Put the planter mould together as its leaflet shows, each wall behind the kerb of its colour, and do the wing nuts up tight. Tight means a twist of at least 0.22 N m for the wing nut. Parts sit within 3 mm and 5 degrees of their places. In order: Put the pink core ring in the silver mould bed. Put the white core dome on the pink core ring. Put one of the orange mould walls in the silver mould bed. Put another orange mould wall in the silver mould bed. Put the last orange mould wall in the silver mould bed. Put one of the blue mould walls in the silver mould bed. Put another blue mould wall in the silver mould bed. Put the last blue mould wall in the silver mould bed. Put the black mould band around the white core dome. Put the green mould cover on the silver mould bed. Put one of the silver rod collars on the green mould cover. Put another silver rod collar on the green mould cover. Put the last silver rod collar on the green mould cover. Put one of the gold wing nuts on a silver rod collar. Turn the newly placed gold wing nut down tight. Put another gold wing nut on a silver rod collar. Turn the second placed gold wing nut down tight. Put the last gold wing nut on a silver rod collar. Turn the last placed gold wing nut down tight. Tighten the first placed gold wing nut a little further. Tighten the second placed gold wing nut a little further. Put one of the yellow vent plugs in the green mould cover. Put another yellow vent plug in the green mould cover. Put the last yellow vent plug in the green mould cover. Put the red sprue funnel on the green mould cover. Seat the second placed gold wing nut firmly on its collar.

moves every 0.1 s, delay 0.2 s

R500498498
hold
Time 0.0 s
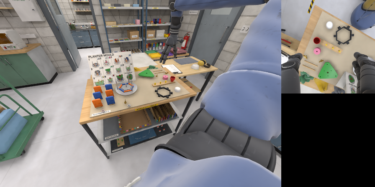C541 R560573452500600500425500434152t500408677i515590678m485590678e618481359

R500499498
Re500502504
hold
Re501499504
Re501499505
Re502498505
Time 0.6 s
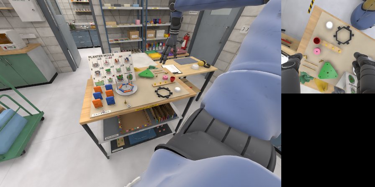C541 R560575452500600500425500434152t500408677i515590678m485590678e619482359

Re502499505
Re502498505
Re503498506
Re503497506
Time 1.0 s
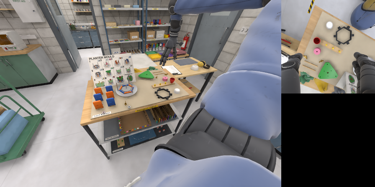C541 R560578452500600500425500434152t500408677i515590678m485590678e620484360

R500499499e503496506
Re503496506
Re503495506
Re503495506
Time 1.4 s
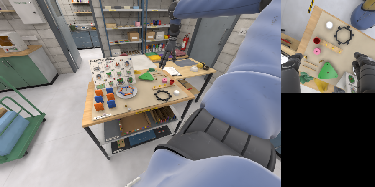C541 R560586452500600500425500434152t500408677i515590678m485590678e621488362

Re504495506
Re504494506
Re503494506
Re503494506
